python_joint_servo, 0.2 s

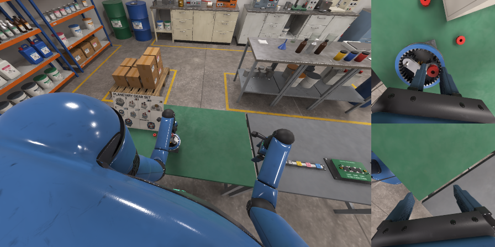R joints -4 21 94 3 -112 97, 561 -170 210, 6 6 -100, 100 -2 6, 94. L joints 24 7 96 0 -103 -118, 444 377 111, 0 0 -100, 100 -8 0, 34. Torso joints 811. Base. Camera 92 38 907, 50 31 -81, 53 -85 0
right.servo_j([-0.070, 0.369, 1.643, 0.058, -1.946, 1.686])
right.gripper.move(0.094)
left.servo_j([0.418, 0.123, 1.673, 0.000, -1.799, -2.068])
left.gripper.move(0.034)
torso.move(0.811)
base.move(0.000, 0.000, 0.000)

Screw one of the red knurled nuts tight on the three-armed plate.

left.servo_j([0.419, 0.123, 1.672, 0.001, -1.798, -1.588])
